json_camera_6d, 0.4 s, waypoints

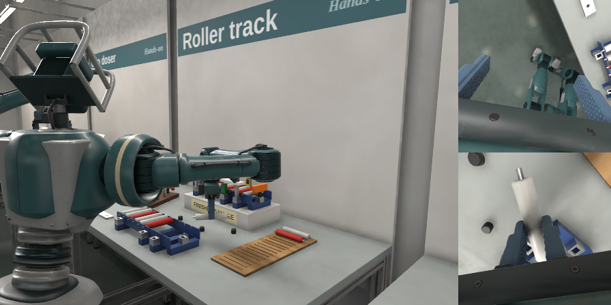R -63 219 1168, 0 99 13, 12 13 -98, 21. L -680 -40 1282, 0 99 13, 100 0 0, 110. Base. Camera 468, 1 -99 -13
{"right": {"position": [-0.063, 0.219, 1.168], "rotation": [0.992, -0.015, 0.123, 0.124, 0.133, -0.983], "gripper": 0.021}, "left": {"position": [-0.680, -0.040, 1.282], "rotation": [0.000, -0.127, 0.992, 1.000, 0.000, 0.000], "gripper": 0.110}, "base": [0.000, 0.000, 0.000]}

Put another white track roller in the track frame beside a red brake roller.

{"right": {"position": [-0.185, 0.199, 1.174], "rotation": [0.839, -0.060, 0.542, 0.545, 0.114, -0.831], "gripper": 0.000}, "left": {"position": [-0.680, -0.040, 1.282], "rotation": [0.000, -0.127, 0.992, 1.000, 0.000, 0.000], "gripper": 0.110}, "base": [0.000, 0.000, 0.000]}
